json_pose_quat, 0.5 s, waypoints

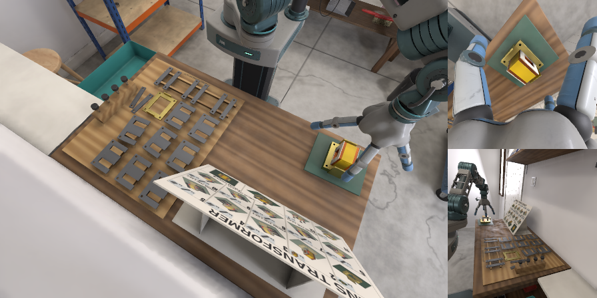R 364 518 105, 4 -1 -100, 100 3 4, 160, tips 0 -93 158, 123 0 139, 0 93 158, -122 0 140. Base. Camera 758 335 617, -37 -21 -91, -51 86 1
{"arm": {"position": [0.364, 0.518, 0.105], "rotation": [0.016, 0.695, 0.719, 0.010], "gripper": 0.160, "thumb": [0.000, -0.093, 0.158], "index": [0.123, 0.000, 0.139], "middle": [0.000, 0.093, 0.158], "ring": [-0.122, 0.000, 0.140]}, "base": [0.000, 0.000, 0.000]}

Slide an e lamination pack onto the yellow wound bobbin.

{"arm": {"position": [0.387, 0.470, 0.123], "rotation": [0.015, 0.689, 0.724, 0.008], "gripper": 0.127, "thumb": [0.000, -0.071, 0.158], "index": [0.124, 0.000, 0.138], "middle": [0.000, 0.073, 0.158], "ring": [-0.124, 0.000, 0.139]}}
